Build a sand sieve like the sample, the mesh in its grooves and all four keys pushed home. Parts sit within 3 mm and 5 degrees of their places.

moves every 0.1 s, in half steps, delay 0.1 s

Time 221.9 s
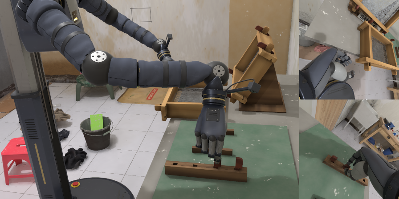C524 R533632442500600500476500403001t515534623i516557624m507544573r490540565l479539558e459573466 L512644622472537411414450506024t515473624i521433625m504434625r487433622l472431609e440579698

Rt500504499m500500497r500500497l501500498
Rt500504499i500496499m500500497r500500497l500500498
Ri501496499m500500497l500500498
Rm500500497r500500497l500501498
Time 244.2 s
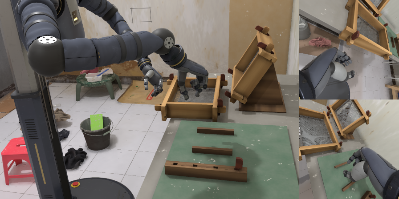C524 R523611496500600502590499543013t515527624i516566626m506544574r490540566l479539559e434557444 L488646601472537411414450506024t515473624i521433625m504434625r487433622l472431609e439576700

R505500462498532499500 L495502481
R503500461498534499500 L495500481
R504500463500534500500 L495500479
R503500465500534500500 L494500478
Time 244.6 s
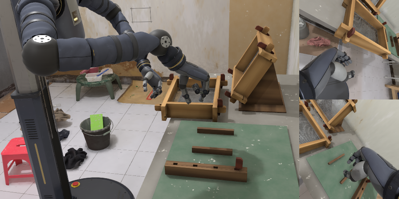C524 R524611488501600501598499519013t515527624i516566626m506544574r490540566l479539559e431555443 L487647596472537411414450507024t515473624i521433625m504434625r487433622l472431609e443576699

R503498465500534500500e495494497 L494500478
R503498465500532500500e501490498 L495500479
R505498462500534500500e498498499 L495500481
R505500462500534500500e502502501 L493500480
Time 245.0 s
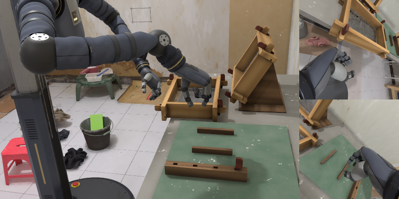C524 R525610481501600501600499494013t515527624i516566626m506544574r490540566l479539559e430554442 L485647592472537411414450506024t515473624i521433625m504434625r487433622l472431609e441580697

R506502464499534502500 L494500478
R507504467497532501500 L494502478
R511506472498532499500 L495502479
R514508471500534500500 L495502481
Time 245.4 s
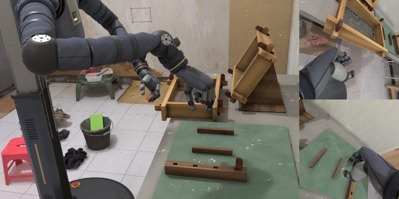C524 R527611473501600501595499470013t515527624i516566626m506544574r490540566l479540559e431555443 L484647587472537411414450506024t515473624i521433625m504434625r487433622l472431609e438585695

R515510474500534500500 L494500478
R516510475500534500500 L494500478
R516510475500534500500 L492500477
R515510474497534501500 L494500478
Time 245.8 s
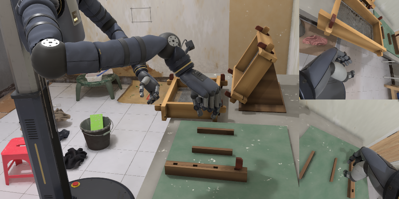C524 R530613467501600501584499446013t515527624i516566626m506544574r490540566l479540559e435558445 L483647582472537411414450506024t515473624i521433625m504434625r487433622l472431609e437590692

R515510474497532501500 L494500478
R515510474500532500500 L493500480
R515508474500534500500 L493500480
R515508474500534500500 L494500478
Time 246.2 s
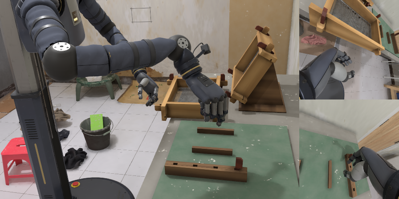C524 R533615462501600501568500427013t515527624i516566626m506544574r490540566l479540559e440562448 L482647578472537411414450506024t515473624i521433625m504434625r487433622l472431609e435594689

R515510474500534500500 L494502478
R515512472498534499500 L494502478
R515510472498532499500 L495500479
R515508474500532500500e532502520 L495500481
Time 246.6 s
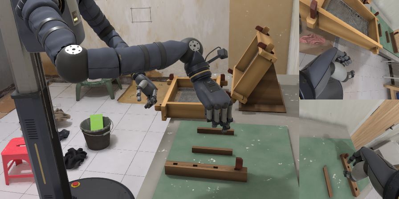C524 R537618456502600500547499412013t515527624i516566626m506544574r490540566l479540559e447565452 L480647573472537411414450506024t515473624i521433625m504434625r487433622l472431609e434597685

R515506474500534500500 L495500481
R515508474499534502500 L493502480
R516510475499534502500 L494502478
R516512475498534499500 L495500479
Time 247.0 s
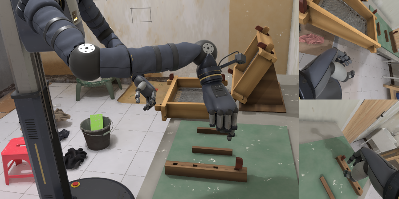C524 R540619450501600500524500403013t515527624i516566626m506544574r490540566l479540559e454566458 L479648569472537411414450507024t515473624i521433625m504434625r487433622l472431609e433600682

R515510472498534499500 L495498479
R515510474500532500500 L493498480
R515508474500532500500 L493500480
R515508474498534499500 L495500481
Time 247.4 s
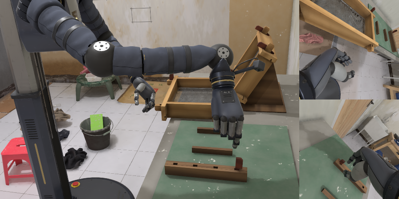C524 R544622445501600500499500400013t515527624i516566626m506544574r490540566l479540559e462567465 L478647564472537411414450507024t515473624i521433625m504434625r487433622l472431609e432603678

R516510475498534499500 L495500481
R515510476500530500500 L495500481
R508504486499520502500 L498500487
R502500497
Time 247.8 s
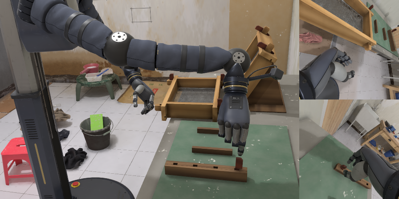C524 R547624439501600500476500403013t515527624i516566626m506544574r490540566l479540559e473564477 L477648560472536411414450507024t515473624i521433625m504434625r487433622l472431609e431606675

hold
hold
R494506494
R489514491t500499501i500499500
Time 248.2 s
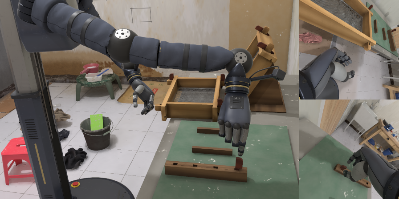C524 R547624439500600499474499403013t515527624i516566626m506544574r490540566l479540559e475563480 L477648560472537411414450506024t515473624i521433625m504434625r487433622l472431609e431606674

R490520492t500503500i500494499m500500499r500500499
R496522495t500502500i500498499m500500501r500500501
R498520499t500504499i500496499m499500500r500500499
R499520502t500499500i500501500m500500501r500500501
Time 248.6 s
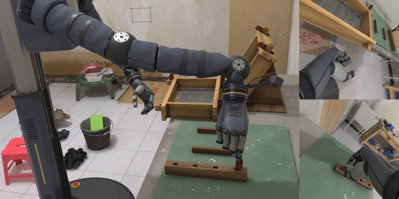C524 R546628438500600499474499403009t515529624i516563625m506543574r490540566l479540559e474565479 L477648560472537411414450506024t515473624i521433625m504434625r487433622l472431609e431606674

R499522502t500503499i500497499m500500499r500500499
R500520500t500501501i500501501m501500500r500500501
R500510500t500504500i500497500m500500499r500500499
Rt500508498i501492498m500500497r500500497l500500498
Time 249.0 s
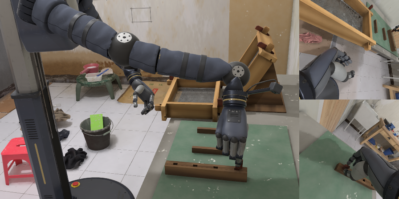C524 R545632438500600499474499403007t515531624i516562625m507543574r490540566l479540559e475566482 L477648560472537411414450506024t515473624i521433625m504434625r487433622l472431609e431606674

R500500500t499499500i499501500m499500501r500500501l500500501
Ri499505501r500500501
Rm500500502l500500501
hold
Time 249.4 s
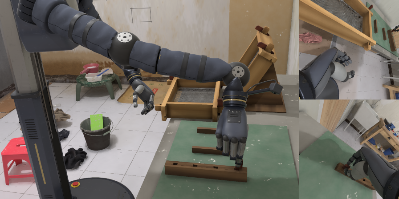C524 R546633438500600499474499403006t515531624i515562625m506544575r490540566l479539560e476566482 L477648560472537411414450506024t515473624i521433625m504434625r487433622l472431609e431606674

Rt500505500i500496500
hold
Ri501495500
Rt500504500i500495500
Rt500504500i500495500
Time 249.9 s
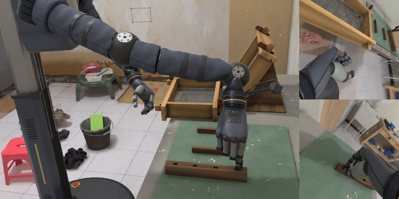C524 R546632438500600499474499403001t515535624i516559625m506543574r490540566l478539559e476566482 L477648560472537411414450506024t515473624i521433625m504434625r487433622l472431609e431606674

Rt500502500
Rt501503498i501496498m500500499
Rt501507497i501493497m500500497r500500497l500500498
Rl501500497
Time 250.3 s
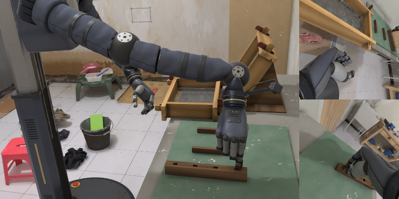C524 R546632438500600499474499403000t515536625i516556626m506543574r490540566l478539559e476566482 L477648560472537411414450506024t515473624i521433625m504434625r487433622l472431609e431606674

Rt501508498m500500497r500500497
Rm500500497r500500497l501501498
Rm500500497r500500497l500500498
Rt501507498m500500497r500500497l500500498
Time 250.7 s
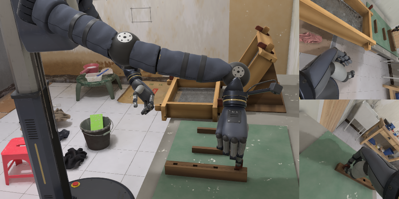C524 R546632438500600499474499403000t515537624i516556625m506544570r490540562l479540556e476566482 L477648560472537411414450506024t515473624i521433625m504434625r487433622l472431609e431606674

R500496500
R500488500i501493498m500500497r500501498l500501498
R500482500
R501480503
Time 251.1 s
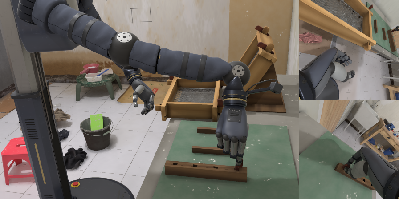C524 R546631438500600499474499403000t515537624i516556625m507544567r490540559l479540553e475565481 L477648560472537411414450506024t515473624i521433625m504434625r487433622l472431609e431606674

R502480501m500501498r500501499l500501499
R500484500
R502486501
R500486500
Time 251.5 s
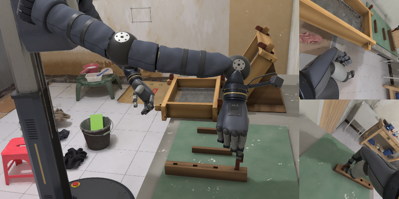C524 R546627438500600499474499403000t515537624i516556625m507545565r490541558l478541552e474565479 L477648560472537411414450506024t515473624i521433625m504434625r487433622l472431609e431606674

R500482500
R498482499
R498482499
R498482499
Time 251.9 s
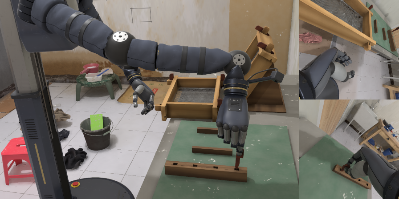C524 R546624438500600499474499403000t515537624i516556625m507545564r490542558l478542552e474564478 L477648560472537411414450506024t515473624i521433625m504434625r487433622l472431609e431606674

R500482500
R500482500
R499482502
R501482503
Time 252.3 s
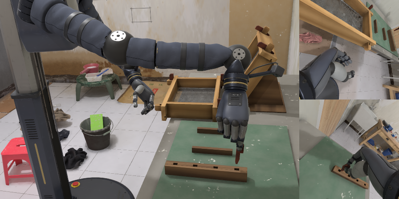C524 R546620438500600499474499403000t515537624i516556625m507545564r490542558l478542552e473563476 L477648560472537411414450506024t515473624i521433625m504434625r487433622l472431609e431606674

R499486502
hold
hold
hold
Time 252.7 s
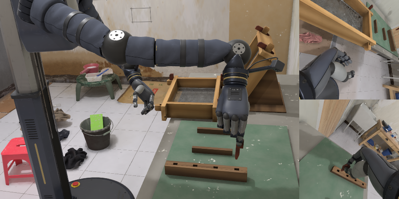C524 R546617438500600499474499403000t515537624i516556625m507545564r490542558l478542552e472562475 L477648560472537411414450506024t515473624i521433625m504434625r487433622l472431609e431606674

hold
R496498511501486498500e475504470
R489496524501470498500
R481494526500466500500 L498500499
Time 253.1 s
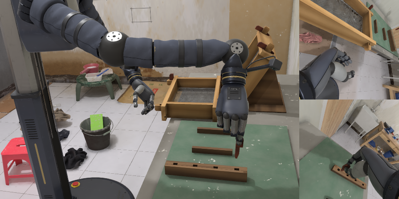C524 R545617440501600499481499402000t515537624i516556625m507545564r490542558l478542552e470563472 L477648560472536411414450506024t515473624i521433625m504434625r487433622l472431609e431606674

R481494526500466500500
R485494528500464500500
R485492528500464500500
R485494528502466501500
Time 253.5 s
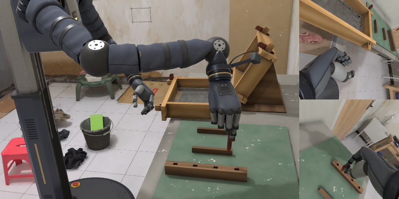C524 R541616446501600499508499400000t515537624i516556625m507545564r490542558l478542552e460565462 L477648560472537411414450506024t515473624i521433625m504434625r487433622l472431609e431606674

R483496527502466501500
R485498528500466500500
R486498529500466500500
R488498530502466501500
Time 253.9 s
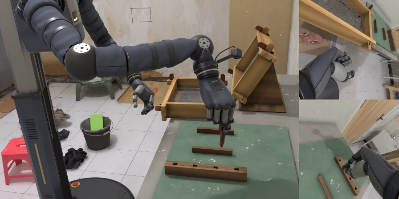C524 R538615452501600499533499406000t515537624i516556625m507545564r490542558l478542552e451565456 L477648560472537411414450506024t515473624i521433625m504434625r487433622l472431609e431606674

R486496529502466501500
R486496529500464500500
R485496528500464500500e470484479
R485494528500466500500e470480479
